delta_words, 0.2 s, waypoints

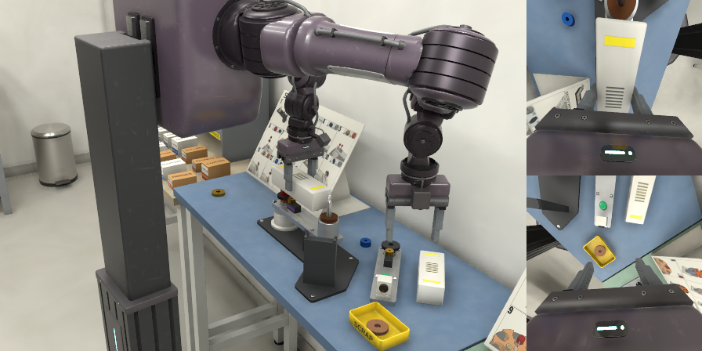R 288 564 994, 0 100 0, 100 0 -5, 77. L 89 612 1348, 0 100 0, -87 0 -48, 56. Base. Camera 772, 0 40 92, 100 1 0

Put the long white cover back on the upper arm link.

R right 0 tipaway 0 L down 23 tipaway 0 close 10 B500500500
